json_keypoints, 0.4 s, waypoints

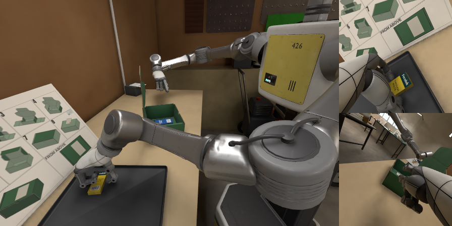R 525 -416 942, -1 24 -97, 0 97 24, 0, tips 30 105 101, 29 155 105, 5 37 83, -10 34 77. L 808 123 858, 1 0 -100, -99 11 -1, 27, tips 15 -21 122, 17 -80 123, 7 -47 80, -11 -43 71. Camera 636 527 1263, -14 -89 -43, -98 17 -4
{"right": {"points": [525.6, -444.6, 1058.0, 524.8, -425.3, 939.1, 524.8, -405.9, 943.9], "thumb": [30.4, 104.5, 101.2], "index": [28.8, 154.6, 104.9], "middle": [5.2, 36.8, 82.6], "ring": [-10.2, 34.0, 76.8]}, "left": {"points": [806.8, 123.1, 977.7, 784.3, 125.7, 857.5, 830.7, 120.6, 857.8], "thumb": [14.8, -20.6, 122.0], "index": [16.6, -80.1, 123.2], "middle": [6.9, -46.8, 80.3], "ring": [-10.9, -43.4, 71.4]}}

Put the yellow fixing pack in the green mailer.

{"right": {"points": [525.5, -444.4, 1058.2, 524.7, -425.2, 939.3, 524.7, -405.6, 944.2], "thumb": [30.1, 104.6, 101.3], "index": [28.8, 154.4, 105.0], "middle": [5.2, 36.5, 83.3], "ring": [-10.4, 33.6, 77.3]}, "left": {"points": [806.5, 123.4, 977.5, 787.9, 125.6, 857.4, 826.7, 121.4, 857.6], "thumb": [15.8, -25.6, 122.1], "index": [17.6, -75.4, 123.6], "middle": [6.9, -46.8, 80.9], "ring": [-10.9, -43.4, 70.8]}}
